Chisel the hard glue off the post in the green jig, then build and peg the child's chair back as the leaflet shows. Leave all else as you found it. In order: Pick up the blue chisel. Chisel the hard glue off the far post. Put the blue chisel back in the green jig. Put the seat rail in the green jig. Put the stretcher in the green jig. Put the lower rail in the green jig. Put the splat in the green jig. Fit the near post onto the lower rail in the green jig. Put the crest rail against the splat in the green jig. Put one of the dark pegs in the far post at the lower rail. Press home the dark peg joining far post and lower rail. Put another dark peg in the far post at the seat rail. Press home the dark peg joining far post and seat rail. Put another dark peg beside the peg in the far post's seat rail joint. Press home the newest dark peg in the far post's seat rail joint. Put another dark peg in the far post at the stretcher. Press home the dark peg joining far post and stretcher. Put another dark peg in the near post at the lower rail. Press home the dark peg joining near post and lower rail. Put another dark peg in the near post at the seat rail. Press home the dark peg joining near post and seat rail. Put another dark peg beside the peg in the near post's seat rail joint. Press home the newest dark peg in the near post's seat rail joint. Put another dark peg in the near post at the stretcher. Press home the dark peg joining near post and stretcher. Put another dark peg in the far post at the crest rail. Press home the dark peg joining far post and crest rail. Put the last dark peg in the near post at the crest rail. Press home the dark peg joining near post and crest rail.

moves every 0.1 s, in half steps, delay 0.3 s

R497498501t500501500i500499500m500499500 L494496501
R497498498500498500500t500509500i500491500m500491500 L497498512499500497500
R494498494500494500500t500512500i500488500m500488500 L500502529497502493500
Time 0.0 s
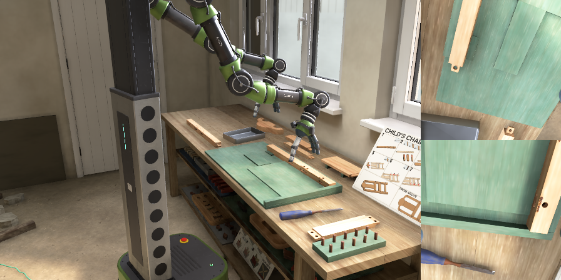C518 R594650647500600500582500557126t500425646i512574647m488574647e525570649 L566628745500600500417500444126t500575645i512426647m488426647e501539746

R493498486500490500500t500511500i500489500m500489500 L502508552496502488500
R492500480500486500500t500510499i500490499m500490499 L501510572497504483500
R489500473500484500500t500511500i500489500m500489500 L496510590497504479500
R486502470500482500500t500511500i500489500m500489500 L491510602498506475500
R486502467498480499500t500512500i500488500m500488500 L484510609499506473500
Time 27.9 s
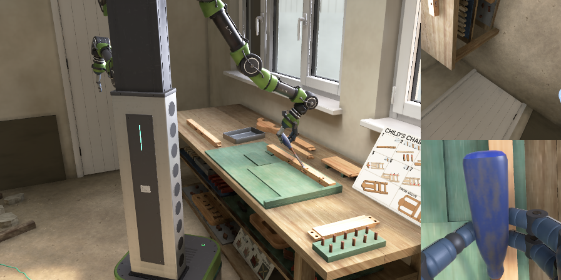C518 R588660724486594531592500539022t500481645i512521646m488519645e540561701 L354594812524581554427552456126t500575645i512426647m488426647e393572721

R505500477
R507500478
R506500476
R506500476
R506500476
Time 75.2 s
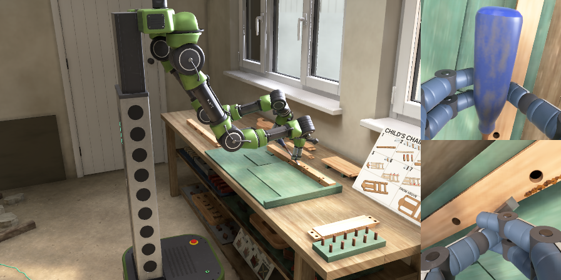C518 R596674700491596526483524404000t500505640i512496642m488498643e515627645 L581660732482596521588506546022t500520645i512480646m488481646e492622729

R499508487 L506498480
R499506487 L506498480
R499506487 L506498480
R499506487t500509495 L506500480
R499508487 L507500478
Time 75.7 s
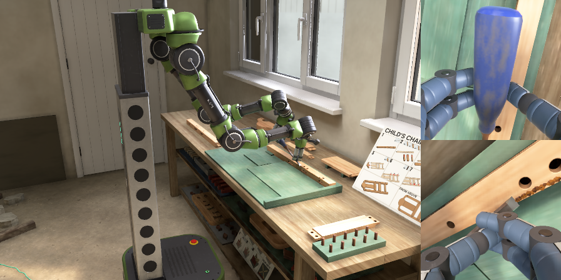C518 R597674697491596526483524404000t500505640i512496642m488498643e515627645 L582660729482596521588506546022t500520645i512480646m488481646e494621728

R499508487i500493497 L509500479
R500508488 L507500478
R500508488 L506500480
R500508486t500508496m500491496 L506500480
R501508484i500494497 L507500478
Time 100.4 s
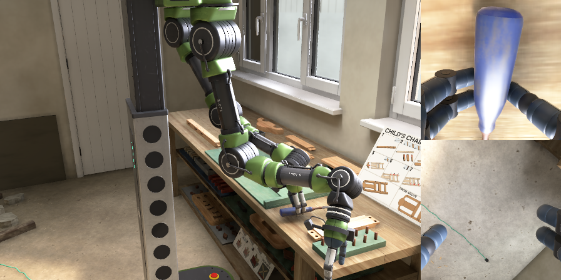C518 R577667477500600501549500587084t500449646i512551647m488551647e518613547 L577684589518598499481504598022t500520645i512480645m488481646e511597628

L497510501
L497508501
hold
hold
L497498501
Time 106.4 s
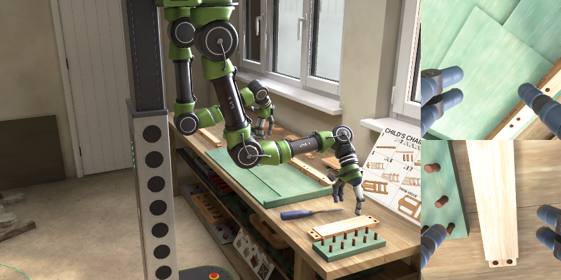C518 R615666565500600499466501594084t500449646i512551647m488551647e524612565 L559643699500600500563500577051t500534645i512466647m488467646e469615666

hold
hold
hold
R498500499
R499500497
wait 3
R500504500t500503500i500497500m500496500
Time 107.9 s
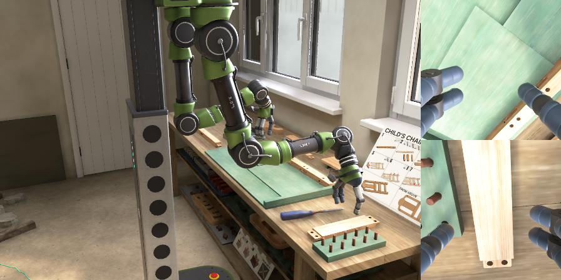C518 R615668566500600500464500593070t500456646i512544647m488543647e525612565 L559643699500600500563500578051t500534645i512466647m488467646e469615666

R500530500t500509498i500492499m500492499
R498532499t500494500i500503500m500504500
R498534499
R498532499t500494501
R498528499
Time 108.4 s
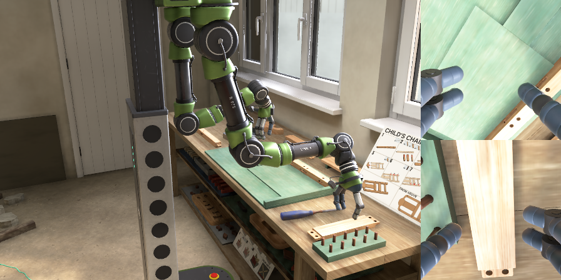C518 R616673567500600500464500593057t500464645i512538647m488537646e526612565 L559643699500600500563500578051t500534645i512466647m488467646e469615666

R498522499
R498518499
R498510499501500498500
hold
hold
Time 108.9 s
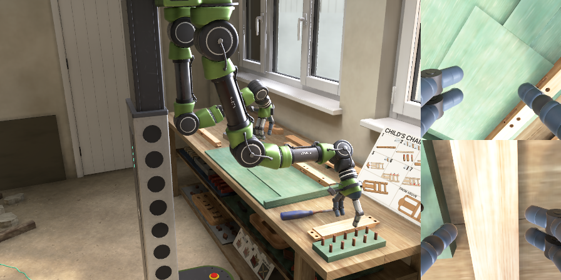C518 R616680567500600500464500593064t500459646i512540647m488540646e526612566 L559643699500600500563500578051t500534645i512466647m488467646e469615666

hold
R499502502
R501506503
R501510503
R499512502
R499514502
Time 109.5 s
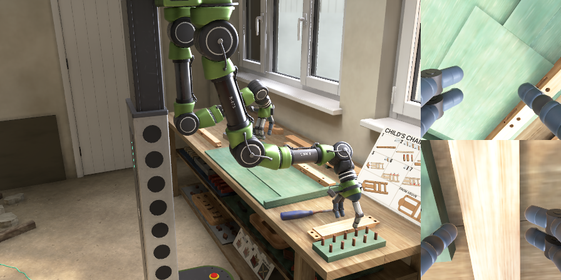C518 R616681567500600500464500593064t500459646i512540647m488540646e526612565 L559643699500600500563500578051t500534645i512466647m488467646e469615666

R499514502
R499512502
R499512502
R497510501
R498508503
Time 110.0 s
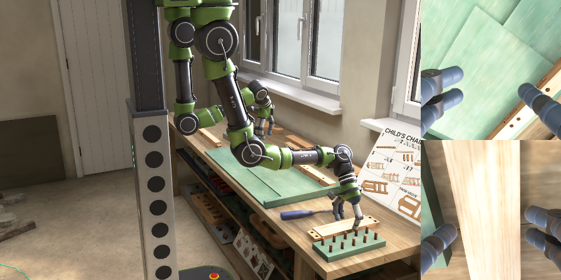C518 R616684567500600500464500593064t500459646i512540647m488540646e527611566 L559643699500600500563500578051t500534645i512466647m488467646e469615666

R497506505500500500500
R497506505
R497506505
R497506505
hold
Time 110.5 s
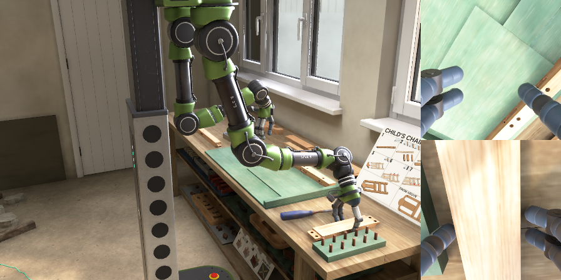C518 R616687568500600500464500593064t500459646i512540647m488540646e527611566 L559643699500600500563500578051t500534645i512466647m488467646e469615666

hold
hold
Ri500496500m500496500
R497498501t500500499i500495500m500495500
Rt500500499i500495500
Rt500500499i500495500m500495500
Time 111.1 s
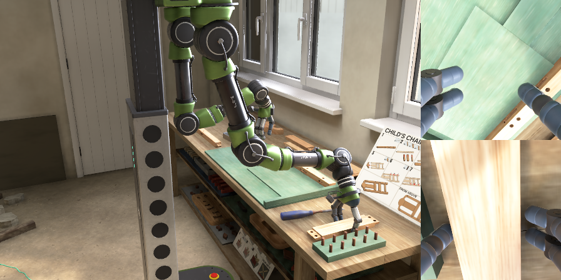C518 R616688569500600500464500593064t500458646i512540647m488540646e528611566 L559643699500600500563500578051t500534645i512466647m488467646e469615666

Rt500500501i500495500m500495500
Ri500495500m500495500
Ri500495500m500495500
Rt500507499i500496499
Rt500522496i500486497m500487497
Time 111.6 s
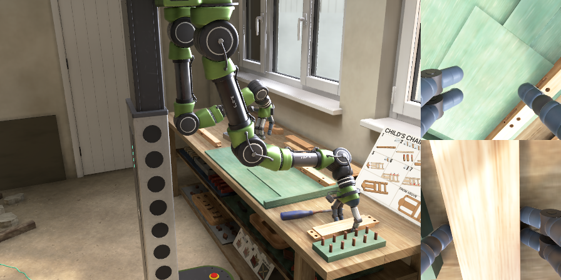C518 R616688569500600500464500593059t500457645i512533647m488533646e528611566 L559643699500600500563500578051t500534645i512466647m488467646e469615666

Rt500535490i500477493m500478493
Rt500537488i500473491m500473491
Rt500537488i500471490m500471490
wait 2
R497486501
R497474501
R496456502
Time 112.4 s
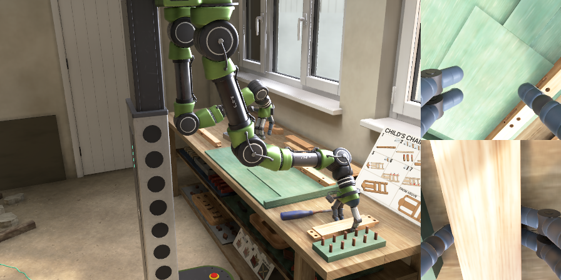C518 R616688569500600500464500593053t500461645i512531646m488531646e528611566 L559643699500600500563500578051t500534645i512466647m488467646e469615666

R494444501
R492432497500502500500
R489430491500504500500
R479438477500508500500
R469452463502512501500
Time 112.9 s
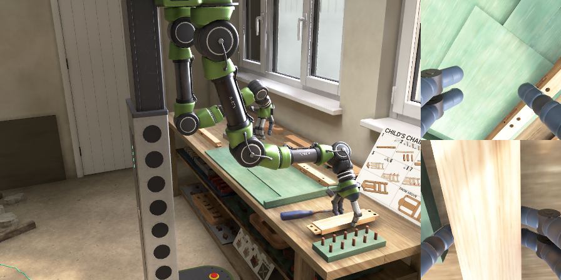C518 R615681569500600500464500593053t500461645i512531646m488531646e526612566 L560643699499600500563500578051t500534645i512466647m488467646e469615666

R456468450502516501500
R446478443500520500500
R441480440500520500500
R438480441499520502500
R440480442499520502500
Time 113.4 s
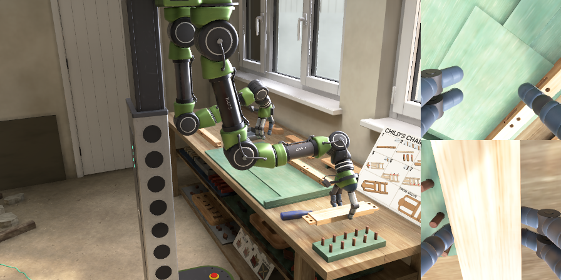C518 R610670562500600501471499596053t500461645i512531646m488531646e521613564 L560643699499600500563500578051t500534645i512466647m488467646e469615666

R443480441500522500500
R445480442500522500500
R445482442500522500500
R443484444500522500500
R444484447500520500500
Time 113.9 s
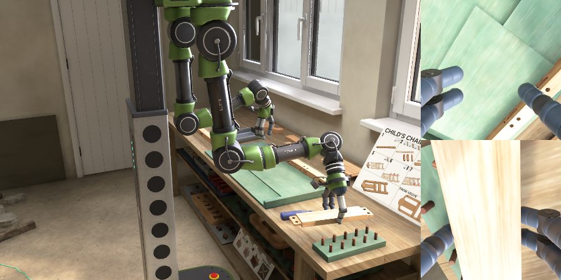C518 R598667550500600501486499599053t500461645i512531646m488531646e510615561 L559643699500600500563500578051t500534645i512466647m488467646e469615666

R444484447500520500500
R443482448499520502500
R447484449499520502500
R451486454500520500500
R458488458500516500500
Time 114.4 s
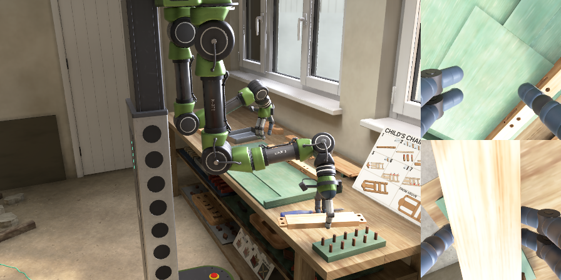C518 R586663538501600502502498600053t500461645i512531646m488531646e501615560 L559643699500600500563500578051t500534645i512466647m488467646e469615666

R464490467500512500500
R475492479
hold
hold
R498498499
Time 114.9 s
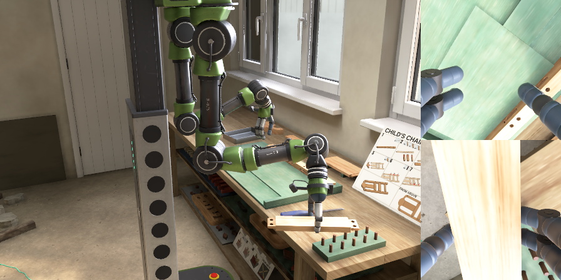C518 R577661529501600502514498599053t500461645i512531646m488531646e495615562 L559643699500600500563500578051t500534645i512466647m488467646e469615666

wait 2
B500503502
B501510508
B503520516
B505530525
B506540532
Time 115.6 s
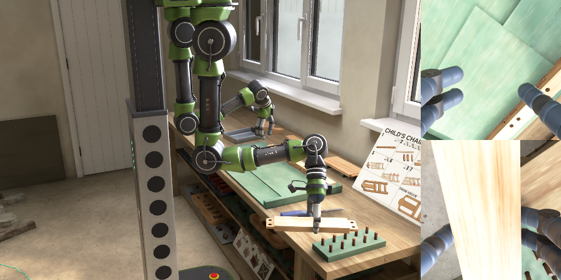C518 R577661529501600502514498599053t500461645i512531646m488531646e494615562 L559643699499600501563500578051t500534645i512466647m488467646e469615666

B507549539
B508557545
B508562550
B508565553
B508567555
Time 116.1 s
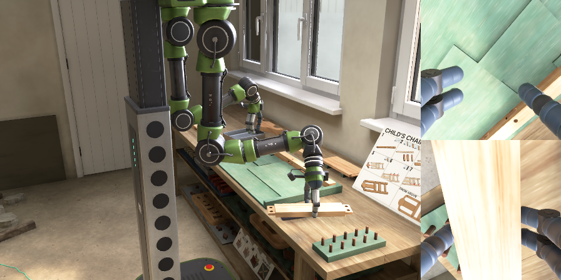C518 R581661557500600502504498600053t500461645i512531646m488531646e496615582 L547643725499600501555500583051t500534645i512466647m488467646e460615683

B509568555
B509566553
B508563551
B507558547
B507552542
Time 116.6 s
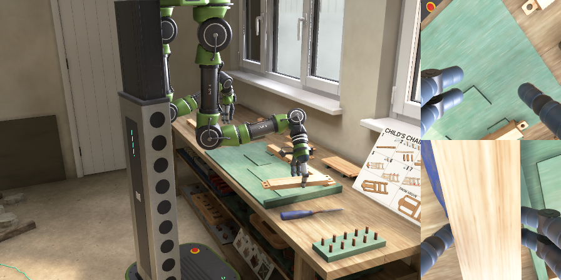C518 R581661615500600502485498599053t500461645i512531646m488531646e493615623 L515643773499600500538500593051t500534645i512466647m488467646e438615715

B506543535
B505534528
B504524520
B502514511
hold
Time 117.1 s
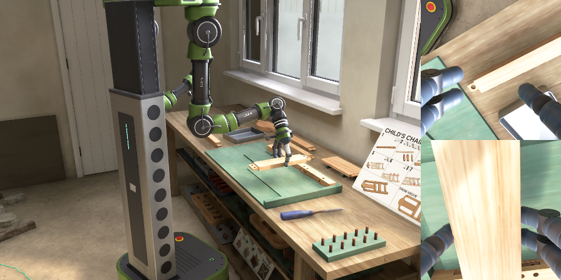C518 R572661663500600501469499595053t500461645i512531646m488531646e484615656 L481643808500600500522500598051t500534645i512466647m488467646e415615738

hold
hold
hold
hold
hold
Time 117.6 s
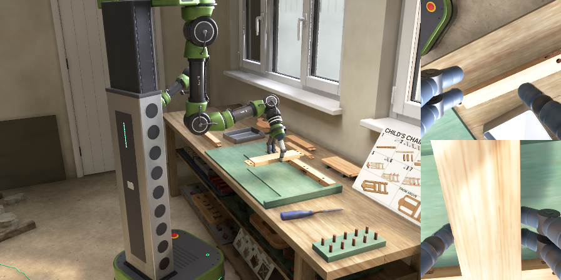C518 R569661674500600502465499594053t500461645i512531646m488531646e481615664 L472643815500600500518500598051t500534645i512466647m488467646e409615742

hold
hold
hold
R498502499 L498502499
R498514499e500516500 L498516499e500516500
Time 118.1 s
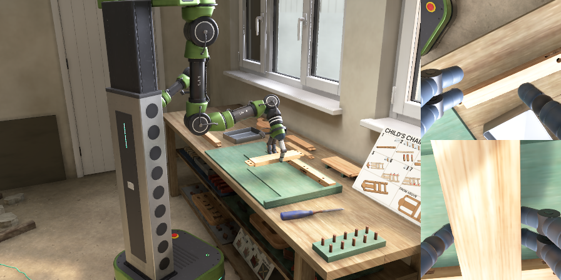C518 R569661674500600502465498594053t500461645i512531646m488531646e481615663 L473643815499600500518500598051t500534645i512466647m488467646e409615743

R498532499e500534500 L497534501e500534500
R498548499e500550500 L498550499e500550500
R498552499e500554500 L498554499e500554500
R498548499e502554501 L498550499e502554501
R498532499t500535490i500470490m500470490 L498534499
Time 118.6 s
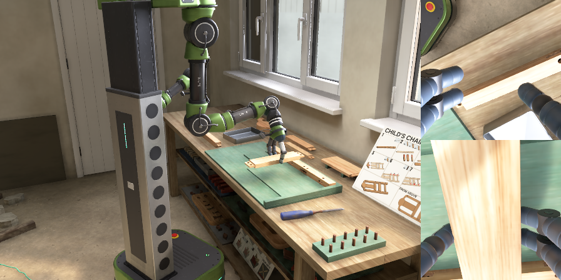C518 R569663673500600502465498594053t500461645i512531646m488531646e481617663 L473645815499600500518500598051t500534645i512466647m488467646e409617742

hold
hold
hold
R500504500
R502508501
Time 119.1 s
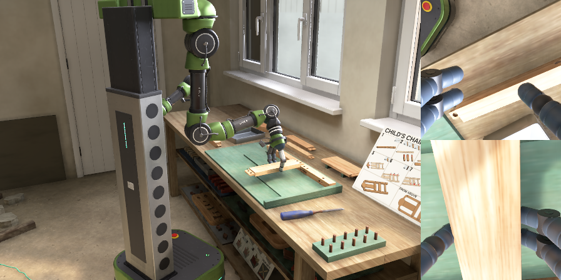C518 R569672673500600502465498594053t500461645i512531646m488531646e481626663 L473654815499600500518500598051t500534645i512466647m488467646e409626742

R503514502
R503518502
R504522501498498499500
R506526499
R506526499497498501500
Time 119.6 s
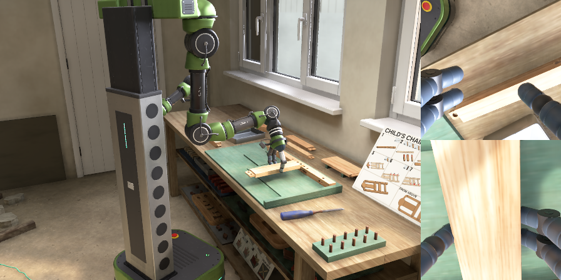C518 R570674674500600502465498594053t500461645i512531646m488531646e482626663 L473654815499600500518500598051t500534645i512466647m488467646e409626742

R507524500
R507520500
R504516501
R502512501
R499508502
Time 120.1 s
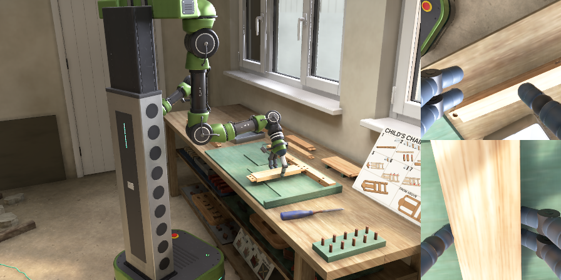C518 R571680674500600500464499593053t500461645i512531646m488531646e483626664 L473654815499600500518500598051t500534645i512466647m488467646e409626742

R498506499
R498506499
R498506499
R498506499
R500504500
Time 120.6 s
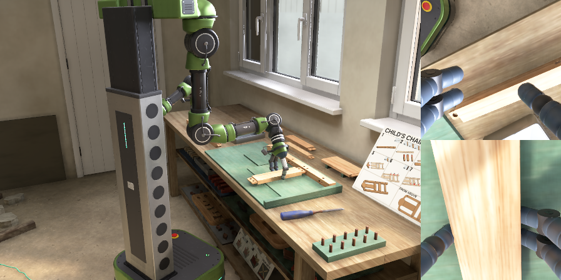C518 R572683674500600500464499593053t500461645i512531646m488531646e484626664 L473654815499600500518500598051t500534645i512466647m488467646e409626742

hold
hold
hold
R503502499
R506502502
R509502501
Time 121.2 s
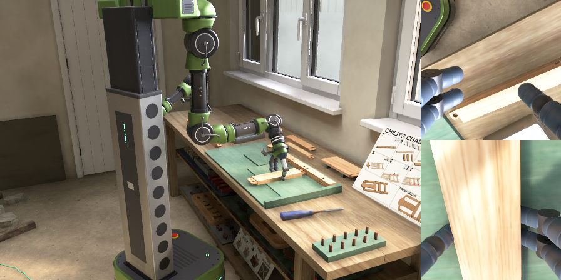C518 R572683674499600501464499593053t500461645i512531646m488531646e484626664 L473654815499600500518500598051t500534645i512466647m488467646e409626742

R511502502
R511502502
R512502503
R511502505
R513502506
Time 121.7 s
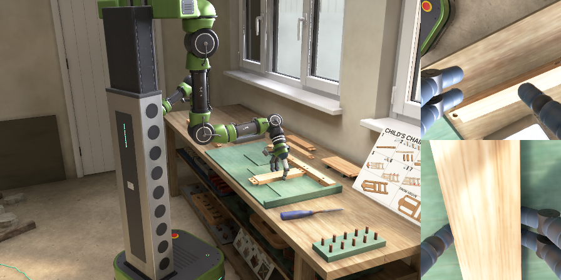C518 R573684674499600501464499593053t500461645i512531646m488531646e485626665 L473654815499600500518500598051t500534645i512466647m488467646e409626742

R511502505
R509502504
R509502504
R509502504
R511500505
